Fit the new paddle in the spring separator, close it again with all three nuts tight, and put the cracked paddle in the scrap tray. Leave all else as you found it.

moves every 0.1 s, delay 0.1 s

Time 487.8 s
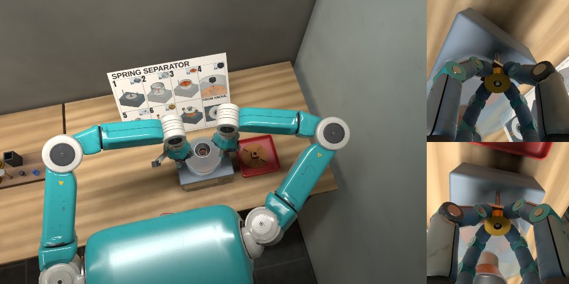C567 R507770361499600500447500415021t500483622i517500622m500517622r483500623e579719348 L468770353499600500400499498020t500516623i517500622m500483622r483500622e402701329

R500499499500552500500i478498487r522498487e499493498 Li473497483m502531478r528497481
R500498499500548500500i478498488r522498487 Li473497483m502531478r528497481
R500498499500539500500t500511495i484498492m500482491r517498491 Li473497483m502531478r528497481
R500498499500527500500t500510495i485498492m500484492r516498492 Li473497483m502531478r528497481
R500498499500514500500i485498492r515498492 Li473497483m502531478r528497481
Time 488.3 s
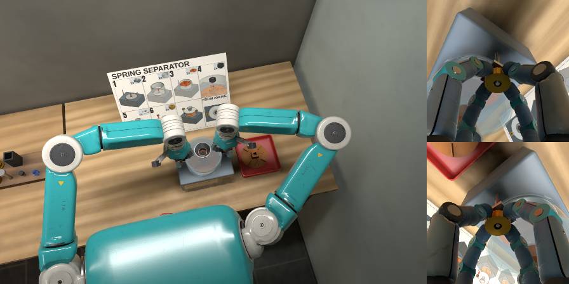C567 R508770361500600500404500473021t500483622i517500623m500517623r483500623e579716347 L468770353499600500400499498020t500516623i517500622m500483622r483500622e402701329

Ri485498492r516498492 Li473497483m502531478r528497481
Ri485498492r516498492 Li473497483m502531478r528497481
Ri485498492r516498492 Li473497483m502531478r528497481
Rt500506498i491499496m500490496r510499496 Li473497483m502531478r528497481
Rt500501499i498500499m500498499r502500499 Li473497483m502531478r528497481
Rt500499500i501500500m500501500r499500500 Li473497483m502531478r528497481
Rt500498500i502500500m500502500r498500500 Li473497483m502531478r528497481
Rt500497500i503500500m500503500r497500500 Li473497483m502531478r528497481
Rt500497500i503500500m500503500r497500500 Li473497483m502531478r528497481
Ri504500500m500503500r497500500 Li473497483m502531478r528497481
